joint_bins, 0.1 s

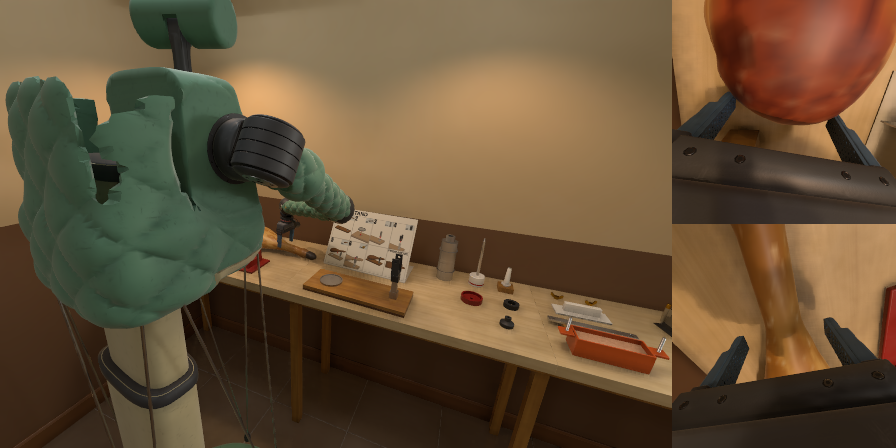R joints 63 -8 -90 59 -113 74 -26, 762 334 61, 0 9 -100, -100 -7 0, 92. L joints 78 67 -113 77 -74 54 -83, 739 650 71, 1 -20 -98, -100 -7 0, 110. Torso joints 935. Base. Camera -400 -709 695, 80 50 -32, 54 -84 3

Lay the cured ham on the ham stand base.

126 127 127 124 128 125 126 213 120 126 134 121 142 127 115 255 128 128 128 128
